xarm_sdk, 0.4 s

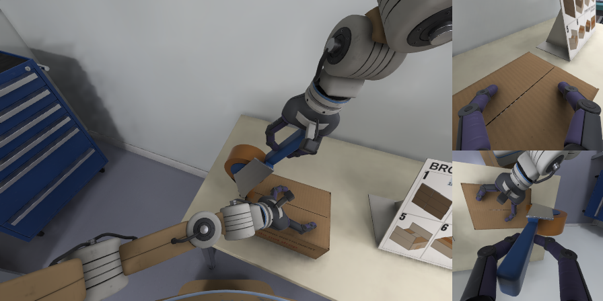R 378 -125 327, 15 17 -97, 35 91 21, 16, tips 0 -16 147, 0 16 144. L 342 -204 116, 38 -77 -51, -90 -44 0, 105, tips 0 61 146, 0 -61 146. Base. Head 0 50. Camera 93 0 665, 64 0 -77, 0 -100 0
right.set_servo_cartesian([378.1, -125.3, 326.5, 167.8, 4.4, 158.3])
right.set_gripper_position(106)
right.move_thumb(0.0, -16.3, 146.5)
right.move_index(0.0, 16.0, 143.9)
left.set_servo_cartesian([342.4, -204.4, 116.0, 180.0, -59.1, -63.9])
left.set_gripper_position(710)
left.move_thumb(0.0, 61.2, 146.2)
left.move_index(0.0, -60.7, 146.5)
base.move(0.0, 0.0, 0.0)
head.move(-0.1, 49.9)

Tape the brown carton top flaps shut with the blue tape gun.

right.set_servo_cartesian([363.6, -160.7, 324.0, 163.5, 4.2, 158.0])
right.set_gripper_position(6)
right.move_thumb(0.0, 5.2, 135.8)
right.move_index(0.0, -17.0, 127.9)
left.set_servo_cartesian([341.9, -202.7, 106.6, 179.9, -57.8, -63.8])
left.set_gripper_position(745)
left.move_thumb(0.0, 63.0, 146.0)
left.move_index(0.0, -64.1, 146.4)
